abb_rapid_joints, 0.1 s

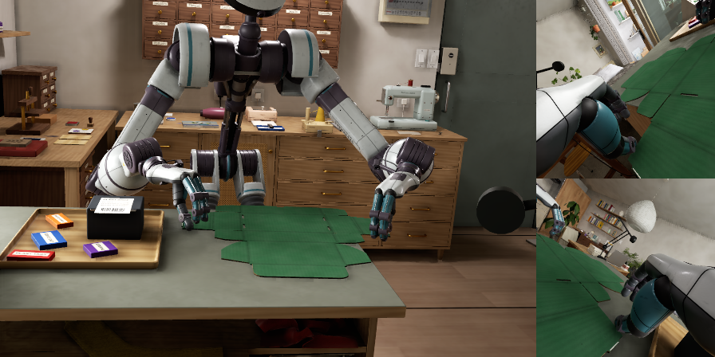R joints 37 31 -1 112 49 -46 -12, 767 -274 897, 52 23 -82, 75 33 57, 40, tips 21 28 153, 30 88 155, 6 88 154. L joints 64 33 -26 89 64 -55 -23, 869 175 879, 27 -24 -93, -69 63 -36, 40, tips 22 -28 153, 30 -88 154, 6 -88 154. Torso joints 434. Base. Camera 2173 -510 1361, -93 27 -24, 27 96 6
T_ROB_R: MoveAbsJ [36.6,31.5,-1.2,112.2,48.6,-46.1,-11.9], vmax, fine, tool0;
T_ROB_R: g_MoveTo 39.8;
T_ROB_R: Set_thumb [20.9,28.0,153.1];
T_ROB_R: Set_index [29.7,88.1,154.6];
T_ROB_R: Set_middle [6.0,88.4,154.4];
T_ROB_L: MoveAbsJ [63.9,32.5,-26.0,89.1,64.0,-54.9,-23.2], vmax, fine, tool0;
T_ROB_L: g_MoveTo 40.2;
T_ROB_L: Set_thumb [21.6,-27.7,152.9];
T_ROB_L: Set_index [29.6,-88.5,154.3];
T_ROB_L: Set_middle [6.0,-88.2,154.4];
Set_torso [434.2];
Set_base [0.0,0.0,0.0];

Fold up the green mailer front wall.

T_ROB_R: MoveAbsJ [33.9,32.6,-0.6,114.6,50.7,-45.6,-12.9], vmax, fine, tool0;
T_ROB_R: g_MoveTo 47.8;
T_ROB_R: Set_thumb [21.1,20.6,153.8];
T_ROB_R: Set_index [29.7,88.5,154.3];
T_ROB_R: Set_middle [5.9,88.3,154.5];
T_ROB_L: MoveAbsJ [60.6,35.3,-24.9,94.6,64.1,-55.5,-21.1], vmax, fine, tool0;
T_ROB_L: g_MoveTo 40.4;
T_ROB_L: Set_thumb [21.7,-27.4,153.0];
T_ROB_L: Set_middle [6.0,-88.2,154.5];
Set_base [0.1,-0.2,0.0];
